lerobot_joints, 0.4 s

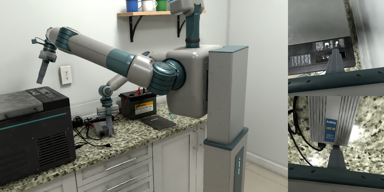R joints 88 9 -116 81 -78 61 -78, 593 25 26, -13 9 -99, -57 -82 0, 0. L joints 114 20 -116 55 -87 95 -78, 798 316 388, 12 40 -91, 95 -30 0, 0. Torso joints 706. Base. Camera -494 1108 694, 58 -77 -28, -80 -59 -4
{"right_j1.pos": 88.0, "right_j2.pos": 9.0, "right_j3.pos": -115.9, "right_j4.pos": 81.1, "right_j5.pos": -77.9, "right_j6.pos": 61.3, "right_j7.pos": -77.9, "right_grip.pos": 0, "left_j1.pos": 113.7, "left_j2.pos": 19.8, "left_j3.pos": -115.6, "left_j4.pos": 55.4, "left_j5.pos": -86.7, "left_j6.pos": 94.9, "left_j7.pos": -77.9, "left_grip.pos": 0, "t1.pos": 705.9, "forward.pos": 0.0, "left.pos": 0.0, "turn_left.pos": 0.0}

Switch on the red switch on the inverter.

{"right_j1.pos": 88.7, "right_j2.pos": 9.6, "right_j3.pos": -115.2, "right_j4.pos": 80.2, "right_j5.pos": -77.0, "right_j6.pos": 62.4, "right_j7.pos": -79.5, "right_grip.pos": 0, "left_j1.pos": 113.7, "left_j2.pos": 19.8, "left_j3.pos": -115.6, "left_j4.pos": 55.3, "left_j5.pos": -86.7, "left_j6.pos": 94.9, "left_j7.pos": -77.9, "left_grip.pos": 0, "t1.pos": 705.9, "forward.pos": 0.0, "left.pos": 0.2, "turn_left.pos": 0.0}
